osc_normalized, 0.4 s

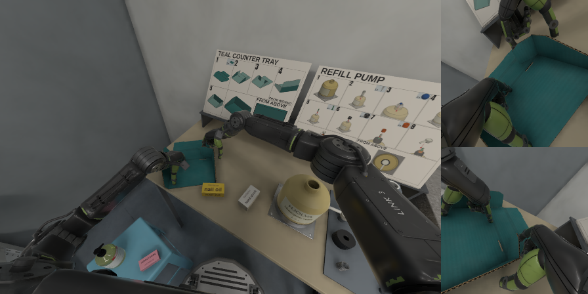R 549 114 853, -15 9 -98, 50 86 0, 52, tips 15 1 125, 15 93 125, 7 43 74, -10 40 66, -21 39 59. L 455 240 812, 1 0 -100, -100 5 -1, 73, tips 14 14 122, 14 -105 124, 6 -44 75, -10 -40 67, -22 -39 60. Base. Head 8 45. Camera 100 12 1343, 70 10 -71, 14 -99 0

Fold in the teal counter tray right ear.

[-0.206, -0.066, 0.010, -0.056, -0.115, 0.009, -0.08, 0.000, 0.000, 0.000, 0.000, 0.000, 0.000, 0.000, 0.000, 0.000, 0.000, 0.000, 0.000, 0.000, 0.000, 0.000, -0.002, 0.001, 0.001, 0.000, 0.000, 0.000, -0.21, 0.004, -0.008, -0.004, 0.012, -0.005, -0.006, 0.000, 0.000, 0.000, 0.000, 0.000, 0.000, 0.000, 0.000, 0.000, 0.000, 0.000, 0.000, 0.000, 0.000]
